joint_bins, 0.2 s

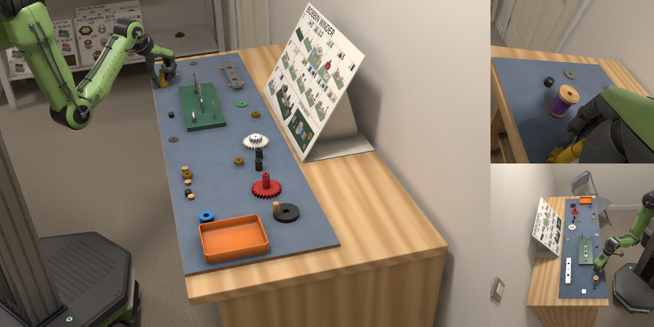R joints 4 2 123 -89 3, 475 -165 38, 1 0 -100, 100 -4 1, 26, tips 15 27 124, 24 67 125, 6 67 125, -10 41 66. Torso joints 700. Base. Camera -603 -1436 780, 63 55 -55, 63 -78 -6

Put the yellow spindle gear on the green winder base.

128 128 128 128 128 53 128 129 128 128 126 128 128 126 128 128 128 128 128 128 128 128
